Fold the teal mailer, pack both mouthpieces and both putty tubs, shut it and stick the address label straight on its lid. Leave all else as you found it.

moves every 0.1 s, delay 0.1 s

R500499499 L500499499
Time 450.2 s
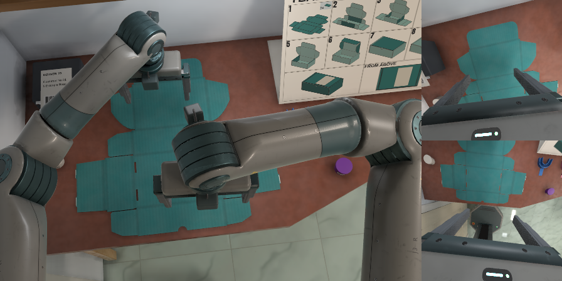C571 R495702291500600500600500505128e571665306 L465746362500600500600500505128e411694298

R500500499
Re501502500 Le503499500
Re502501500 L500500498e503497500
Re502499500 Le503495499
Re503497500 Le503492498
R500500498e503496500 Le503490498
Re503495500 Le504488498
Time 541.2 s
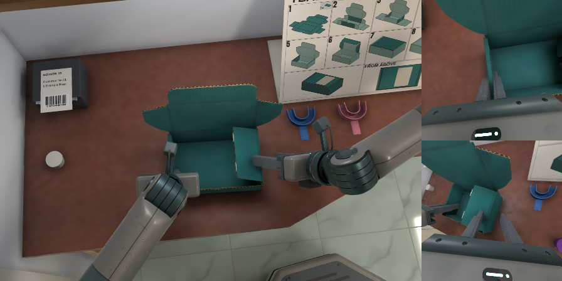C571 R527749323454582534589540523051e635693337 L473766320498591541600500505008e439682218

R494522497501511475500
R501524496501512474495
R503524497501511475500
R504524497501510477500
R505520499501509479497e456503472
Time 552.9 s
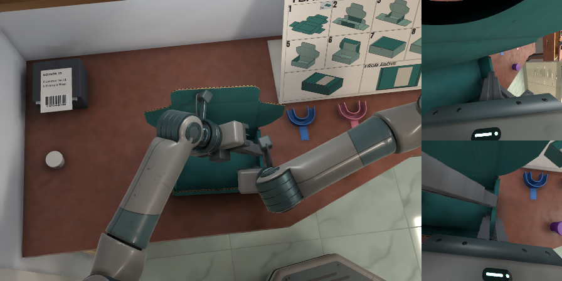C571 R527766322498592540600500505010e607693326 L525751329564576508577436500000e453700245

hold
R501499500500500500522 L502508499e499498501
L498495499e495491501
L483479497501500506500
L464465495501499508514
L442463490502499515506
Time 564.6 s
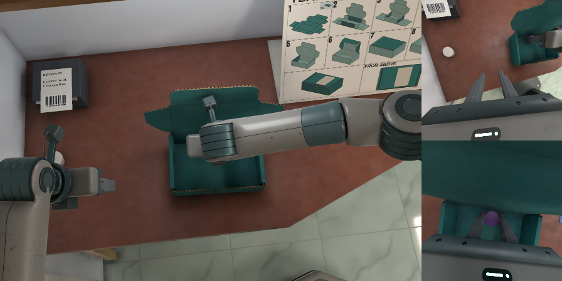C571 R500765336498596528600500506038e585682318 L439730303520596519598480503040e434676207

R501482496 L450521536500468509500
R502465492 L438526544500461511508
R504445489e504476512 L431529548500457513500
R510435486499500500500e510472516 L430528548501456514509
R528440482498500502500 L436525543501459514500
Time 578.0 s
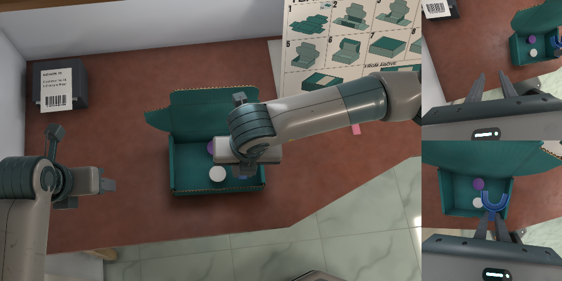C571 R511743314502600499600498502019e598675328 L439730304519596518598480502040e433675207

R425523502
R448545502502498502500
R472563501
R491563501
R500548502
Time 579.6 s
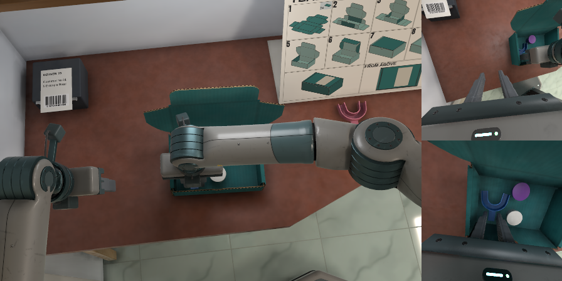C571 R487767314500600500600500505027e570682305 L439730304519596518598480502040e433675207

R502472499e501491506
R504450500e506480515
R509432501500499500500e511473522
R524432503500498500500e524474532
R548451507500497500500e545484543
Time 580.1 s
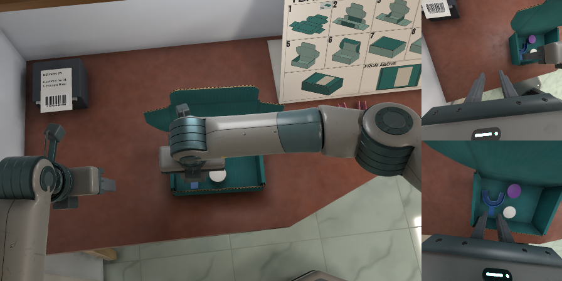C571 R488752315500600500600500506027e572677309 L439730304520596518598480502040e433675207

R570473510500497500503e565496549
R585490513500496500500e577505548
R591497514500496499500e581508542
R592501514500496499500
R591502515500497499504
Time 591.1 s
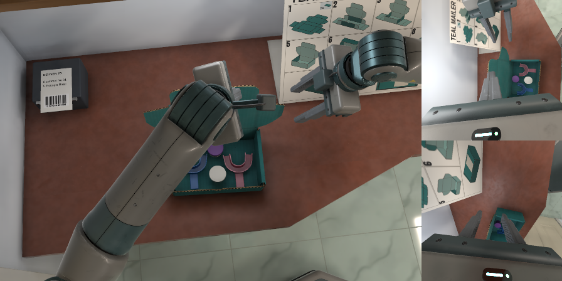C571 R545727348466593509506512401058e650686335 L511698344524583550520546413000e448672245

R500499499500500500497
hold
hold
hold
L501499499
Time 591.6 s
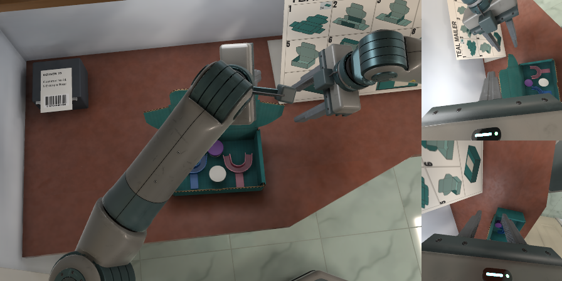C571 R545727348465593509506512401060e650686335 L519697351528581552505552415000e453672252

R501499499
hold
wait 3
L500499499
R500499498 L499499498
R499499498
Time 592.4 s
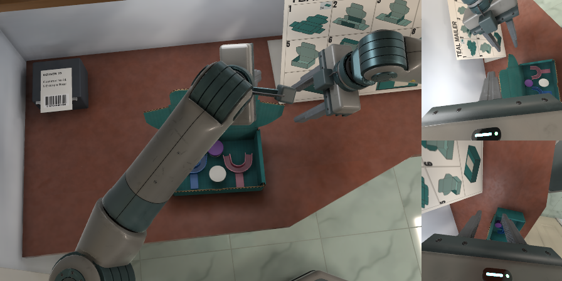C571 R545727348466593509506512401060e650686335 L519697351528581552505553415000e453672252

hold
hold
hold
hold
R489507498
R479514497499500501500
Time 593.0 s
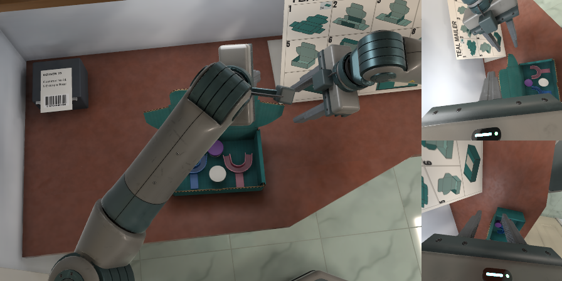C571 R544727348466593509506512401060e649686335 L518697351528581552505553415000e453672251

R473518496
R476516497
R485510496498500500500
R493504496496500500460 L501501499
R499500496495500500460 L502509499501500500500
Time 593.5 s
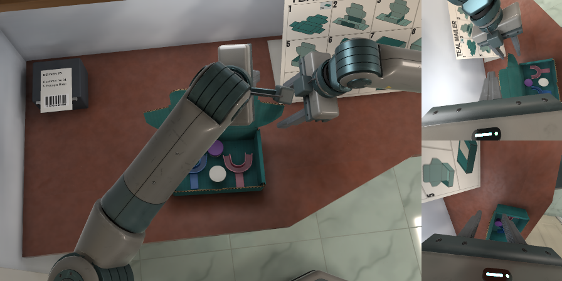C571 R536733347465594507506510401057e642689334 L518697351528581552505553415000e453672251

R501499495494500500460 L503518498
R501499493496500500480 L502523495
R501499492 L502522488
R501500492 L502519471
L504516455
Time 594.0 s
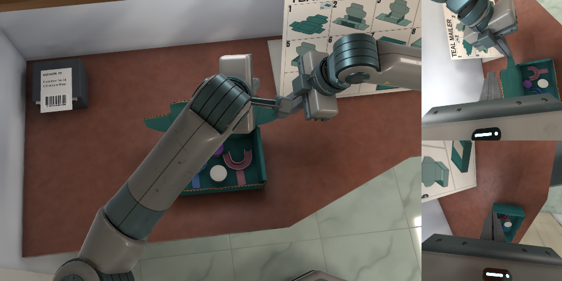C571 R536733345466594502506504400002e641690334 L519704349528580552505553416000e452676249

L509515452
L513516459500501501500
L512521471
L510526481499501500500
L506530488
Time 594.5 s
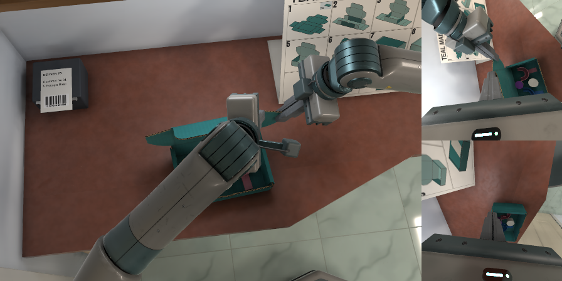C571 R536733343465594502507505400002e642690334 L522710334527580554505555416000e448681240

L504532493
R500499501 L502532495
L502531495
L503528493
L501524491
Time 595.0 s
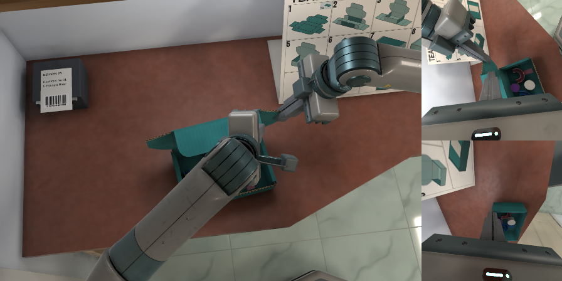C571 R536733343465594501507504400002e641690334 L522721332528580553505554416000e448687235

L493514484
L481504478499500500500
L462497473497500500500
L443494472495500500514
L429494476493500499509
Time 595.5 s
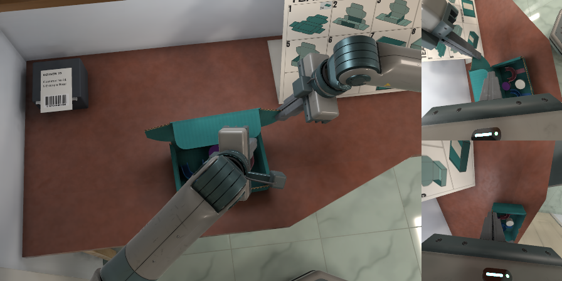C571 R536733344465594501506504400002e641690334 L516725325528581552505553415000e445689227

L423494481492500499519
L421494486491500498500
L420495490491501499511
L420496496491501499500
L421496503491501499512
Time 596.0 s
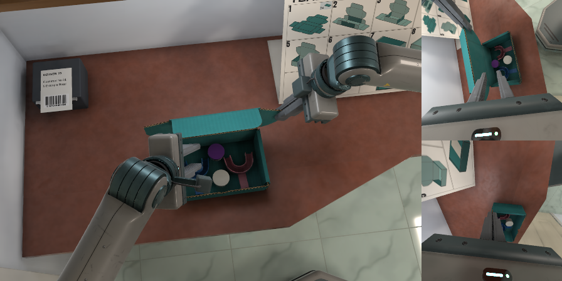C571 R536733344465594502506504400002e641690334 L485724318530586542505543410030e435678211

L421497509490500499500
L425499516490500499513
L440502530491500499500e511490547
L459506545491500499505e521492565
L483509552493500500500e527494572
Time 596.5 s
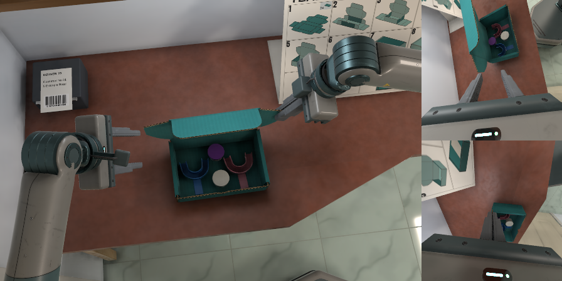C571 R535733344465594502506504400002e641690334 L456724324533589531505531405060e435673216

L498509550494500501500
L505506535
hold
hold
L502499501
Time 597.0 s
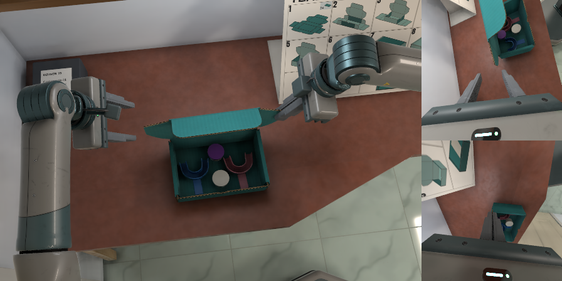C571 R535733344465594501506503400002e641690334 L453726339533591525505524403060e443671237

hold
hold
hold
hold
R502500500 L503499500
hold
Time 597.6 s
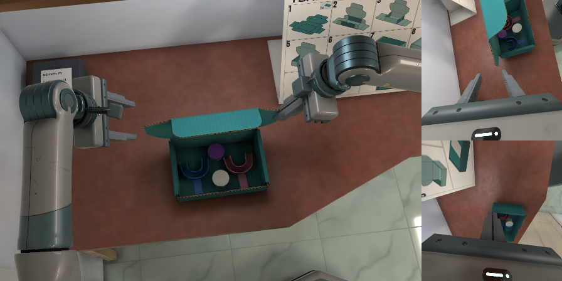C571 R536733344465594501506504400002e641690334 L454727339533591525505525403060e444671238

hold
L514507495499497500500
L525515490498494500500
L530519488497493500500
L526516489497494500500
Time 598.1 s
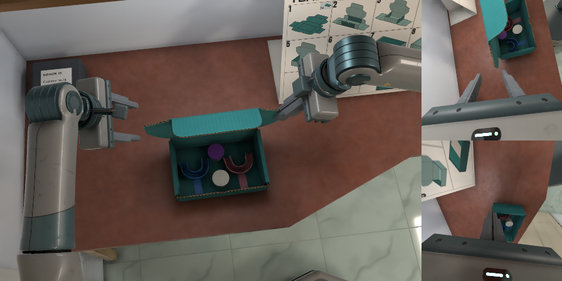C571 R536733344465594501506504400002e641690334 L457728338532591525508524403060e443673236

L518509492496496499500
L510504494495498499460
L505501495494500499460
L502499495494500499460
L502499496496500499480
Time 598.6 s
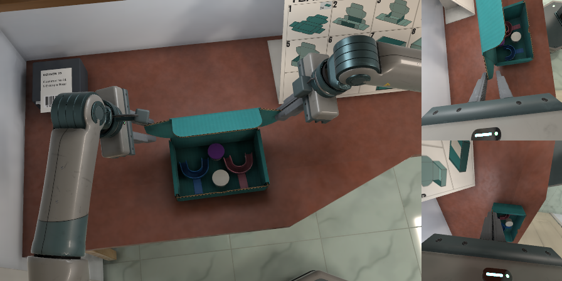C571 R536733344465594501506504400002e641690334 L463733335532592522513518403020e444675235

hold
hold
L501498501
hold
hold
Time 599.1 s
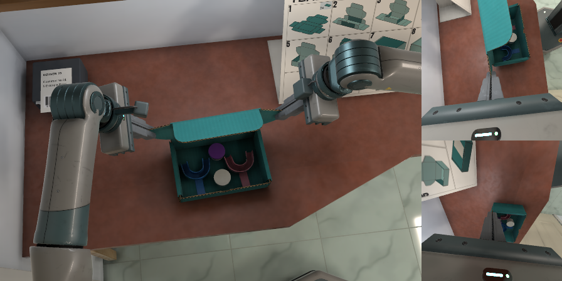C571 R536733344465593505506507400002e642690334 L464733334533593515513511401002e445674239

hold
hold
L500498501
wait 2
R502500495498504500500 L501498498501493500500
R502500491499509501500 L502498494498484498500
R501501485500521502500 L504499488498471497500
R500502480501533502500e489521490 L506500482501462496500e482508460
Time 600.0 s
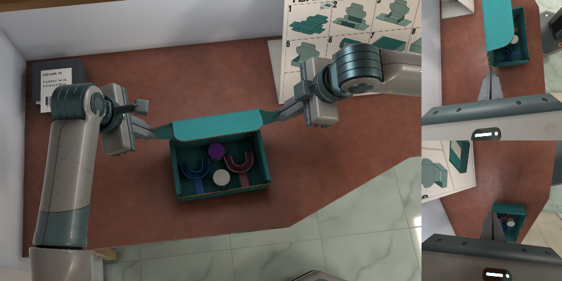C571 R536733343464593507501508400002e642691333 L464733334532593516522509403002e445674238

R497502477502542504500 L509501479503455496500
R494503475502547504500 L512502478503452495500
R491503477502550505500e462521485 L515502481504450495500
R489503479501551505500e456506492 L517502483504450494500
R487503482501550506500e453491498 L519502486504451494500
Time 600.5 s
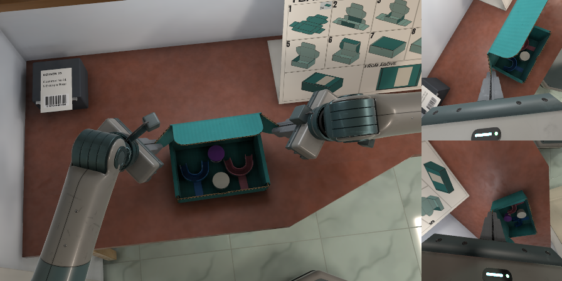C571 R534733335469590530445509417002e635699328 L467734326521591537575509435002e438678220

R486503484501548506500e450479502 L521502488503452494500
R486504486502546507500e450474503 L521502491504455493500
R486504488503543507500e450471502 L521503492505458493500
R487505489505538507500e453474499 L519503493507463493500
R489506490507532507500e457475497 L516505493509469494500
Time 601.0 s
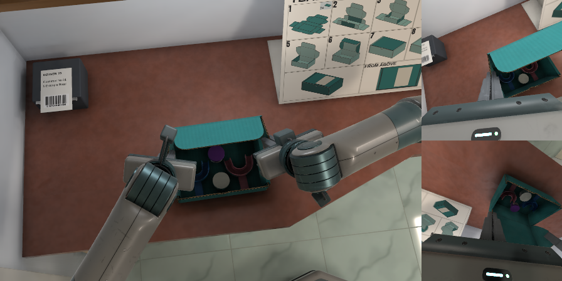C571 R528735329486587548406503467002e616693328 L474735322500587550600504493002e437684212

R494509489513521507500e465477497 L512508492515479496500
R498513487519511506500e468477497 L508512489521489499500
R502518486525504504500e467479494 L505516487525496501500
R503520486527501504500e462482489 L504518487528499503500
R503521489527501503500e460488484 L503518489527500503500
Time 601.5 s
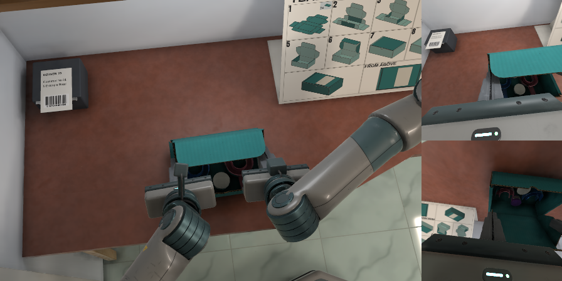C571 R525739325492571569401499490002e601684327 L478739319489571570599498517002e440694202

R503519492525500503500e462495481 L503517491524501504500
R502514495517500503500e473499484 L503512494516501503500
L503507496
hold
hold
